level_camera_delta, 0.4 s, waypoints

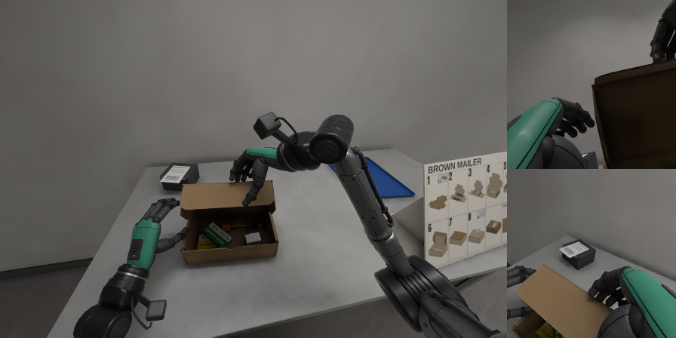R -23 256 298, -46 88 -12, -38 -8 92, 68, tips 15 5 125, 21 88 125, 4 88 126, -13 88 122, -28 90 109. L -186 371 301, 35 38 86, 20 86 -47, 62, tips 16 -11 125, 21 -88 125, 4 -88 125, -13 -88 122, -28 -91 109. Base. Head -10 26. Camera 1293, 1 56 83, 100 -3 0

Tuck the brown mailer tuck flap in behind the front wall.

R484534494485504500499t500501500i500500500m500501500r500500500l501499500 L501503502500500500509t499508500i500500500m500500500r500500500l500501500 B500500500
